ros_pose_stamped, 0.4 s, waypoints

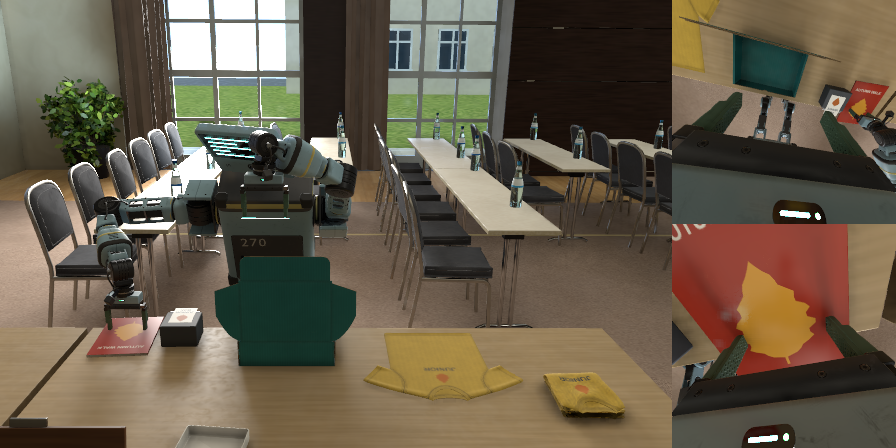R 332 -467 21, 0 0 -100, -1 -100 0, 110. L 497 38 473, 0 0 -100, 0 -100 0, 110. Base. Camera 2166 221 941, -96 2 -29, 1 100 1
right_pose: {position: {x: 0.3323, y: -0.4669, z: 0.0209}, orientation: {x: 1.000, y: -0.005, z: 0.000, w: 0.000}}
right_gripper: {position: 0.1099}
left_pose: {position: {x: 0.4971, y: 0.0381, z: 0.4734}, orientation: {x: -1.000, y: -0.001, z: 0.001, w: 0.000}}
left_gripper: {position: 0.1100}
base: {forward: 0.0000, left: 0.0000, turn_left: 0.000}

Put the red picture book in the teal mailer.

right_pose: {position: {x: 0.3328, y: -0.4673, z: 0.0212}, orientation: {x: 1.000, y: -0.002, z: -0.004, w: 0.007}}
right_gripper: {position: 0.1100}
left_pose: {position: {x: 0.4967, y: 0.0375, z: 0.4737}, orientation: {x: -1.000, y: 0.000, z: 0.000, w: 0.000}}
base: {forward: -0.0001, left: 0.0001, turn_left: 0.000}
